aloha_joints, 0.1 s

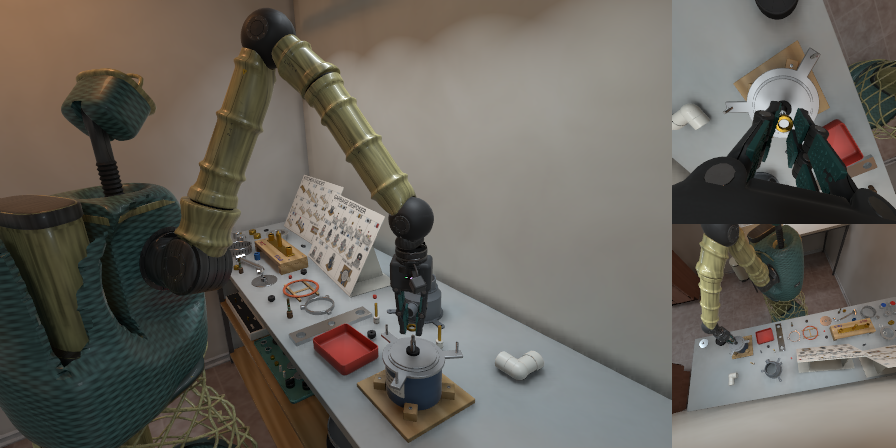R joints 160 12 -77 129 27 -38 70, 216 -686 195, 0 0 -100, -20 98 0, 20. Torso joints 530. Base. Camera -473 -921 667, 82 48 -32, 49 -87 -7
[2.801, 0.214, -1.336, 2.251, 0.475, -0.656, 1.226, 0.18, 0.530, 0.000, 0.000, 0.000]

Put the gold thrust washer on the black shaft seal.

[2.789, 0.224, -1.333, 2.251, 0.496, -0.648, 1.208, 0.09, 0.530, 0.000, 0.000, 0.000]
